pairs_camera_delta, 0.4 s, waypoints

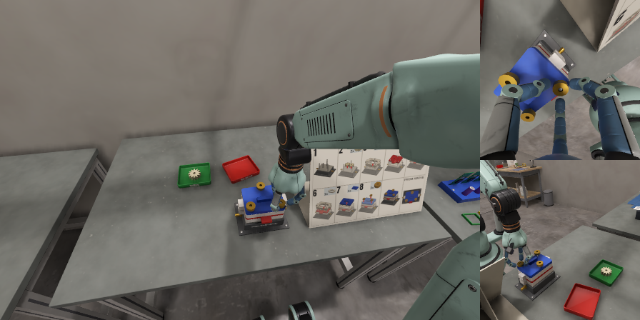R 122 120 575, 0 72 70, 42 63 -65, 35, tips 0 -26 147, 22 13 147, -22 13 147. Base. Camera 619, 0 -71 -70

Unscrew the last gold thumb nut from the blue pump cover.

position x=+0 y=+4 z=+3 rotation rx=+0.0 ry=-0.1 rz=-0.3 grip=-7 thumb thumb_x=+0 thumb_y=+5 thumb_z=+0 index index_x=-5 index_y=-3 index_z=+0 middle middle_x=+5 middle_y=-3 middle_z=+0
